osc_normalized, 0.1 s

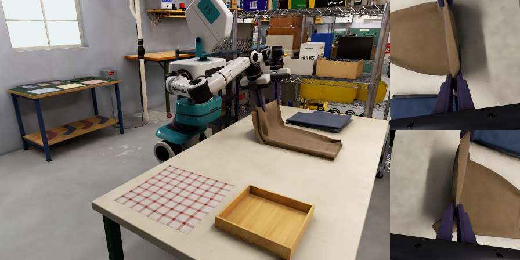R 442 -75 136, 18 28 -94, 98 -5 18, 8. L 456 102 136, 16 -24 -96, -98 5 -18, 9. Base. Camera 881 -1313 499, -52 78 -34, 84 55 -2

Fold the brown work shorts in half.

[0.067, -0.005, 0.030, 0.000, -0.012, 0.004, 0.88, 0.073, -0.003, 0.031, 0.008, -0.022, -0.002, 0.90, 0.000, 0.000, 0.000]
